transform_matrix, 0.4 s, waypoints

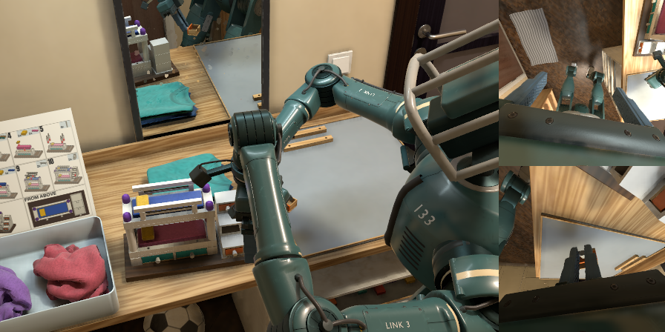R 381 -268 133, -27 -39 -88, 82 -57 0, 10. L 406 95 435, 0 0 -100, 0 -100 0, 110. Base. Camera 337 821 1205, 8 -75 -65, -100 -9 -1
right matrix: 0.498 0.822 -0.275 0.381 0.723 -0.569 -0.392 -0.268 -0.479 -0.003 -0.878 0.133; gripper: 0.010
left matrix: 1.000 0.001 0.000 0.406 0.001 -1.000 0.000 0.095 0.000 0.000 -1.000 0.435; gripper: 0.110
base: 0.000 0.000 0.000

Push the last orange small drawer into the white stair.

right matrix: 0.080 0.996 -0.045 0.441 0.877 -0.092 -0.472 -0.203 -0.474 -0.001 -0.881 0.146; gripper: 0.000
